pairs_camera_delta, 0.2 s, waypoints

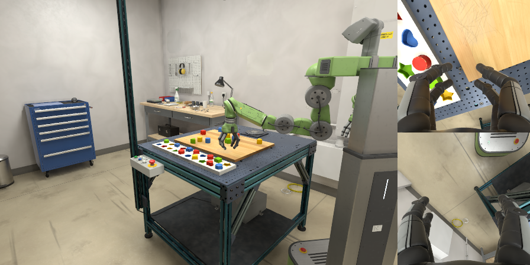R 1106 13 1609, 1 97 25, -99 4 -10, 126, tips 18 -74 147, 18 74 147, -18 74 147, -18 -74 147. L 181 83 1377, -2 95 30, 96 -7 28, 44, tips 19 30 146, 18 -30 146, -18 -30 146, -18 30 146. Base. Camera 523, -1 -97 -25

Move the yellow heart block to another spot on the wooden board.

R: position x=+0 y=+0 z=+0 rotation rx=+0.1 ry=+0.0 rz=+0.1 | L: position x=+127 y=-35 z=+126 rotation rx=+0.4 ry=+24.8 rz=+5.7 thumb thumb_x=+0 thumb_y=+0 thumb_z=+0 index index_x=+0 index_y=+0 index_z=+0 middle middle_x=+0 middle_y=+0 middle_z=+0 ring ring_x=+0 ring_y=+0 ring_z=+0 | base forward=+1 left=+0 turn_left=+0.0
